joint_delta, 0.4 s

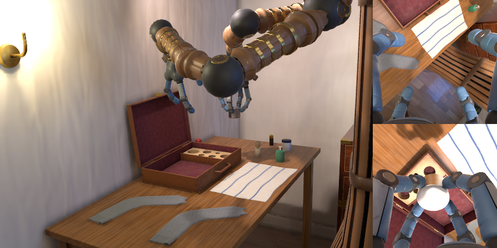R joints -55 88 111 126 105 75 23, 528 -256 1064, 0 1 -100, 10 99 1, 53, tips 0 -37 178, 32 0 178, 0 36 179, -41 0 179. L joints 66 69 -80 117 103 -94 147, 539 217 1216, -20 -47 -86, 14 -88 45, 147, tips 0 87 179, 80 0 179, 0 -80 179, -80 0 179. Torso joints 523. Base. Camera -36 1590 1484, 40 -88 -25, -92 -40 -5

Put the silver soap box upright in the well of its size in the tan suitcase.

R528564510508505582467485t500512495i488501495m499482492r516499494 L516412498429564520451469t500486500i481500500m500519500r519500500 B500500500
